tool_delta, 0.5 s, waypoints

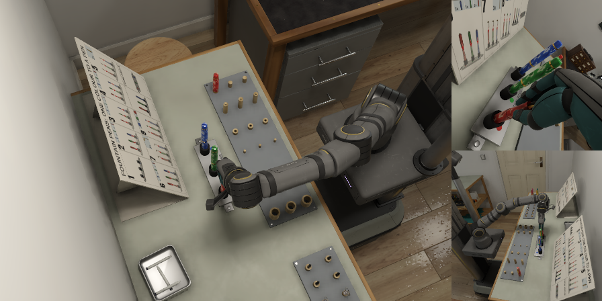R 34 1185 478, 0 100 0, -26 0 96, 4, tips 13 30 104, 18 48 106, 4 46 105. Base. Camera 2148, 3 90 43, 100 -3 0

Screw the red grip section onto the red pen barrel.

R500500500500500501516t500493500i499509500m500510500 B500500500
